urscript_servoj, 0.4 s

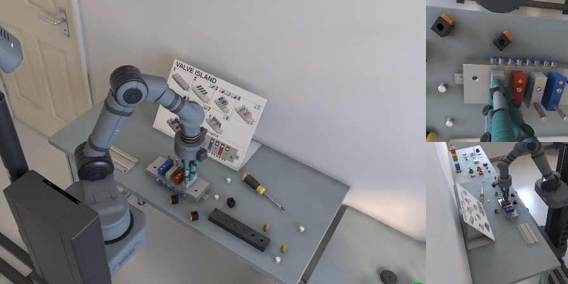R joints -55 90 19 118 -13 51 84, 403 -50 932, 0 0 -100, -73 68 0, 8. Torso joints 734. Base. Camera -434 -607 2087, 63 35 -69, 55 -83 7
servoj([-0.9589, 1.5745, 0.3230, 2.0597, -0.2342, 0.8870, 1.4691])
rq_move(240)
set_torso([0.734])
set_base([0.000, 0.000, 0.0000])

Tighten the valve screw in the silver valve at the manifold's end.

servoj([-1.0082, 1.6237, 0.3393, 2.0207, -0.2391, 0.9129, 2.3620])
rq_move(255)
set_torso([0.732])
